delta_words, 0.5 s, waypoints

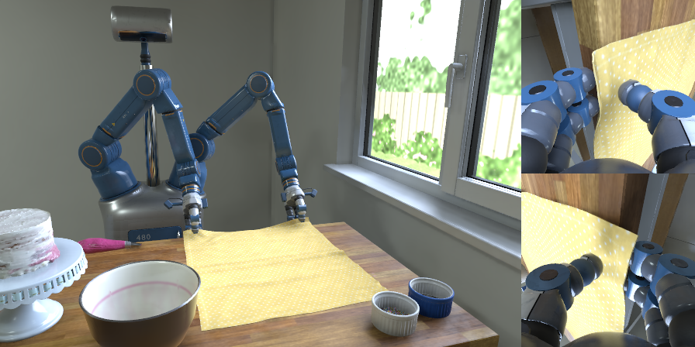R -209 448 1108, 18 74 -65, -19 68 71, 13, tips 0 -16 116, 16 19 118, -15 20 118. L 137 448 1208, 18 73 -66, 20 -68 -70, 17, tips 0 20 116, 15 -20 118, -15 -19 118. Camera 469, 0 23 97, 100 -1 0

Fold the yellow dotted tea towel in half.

R left 1 down 1 away 5 close 13t500510500i500488502m500488502 L left 2 down 1 away 5 close 17t500490500i500513501m500513501
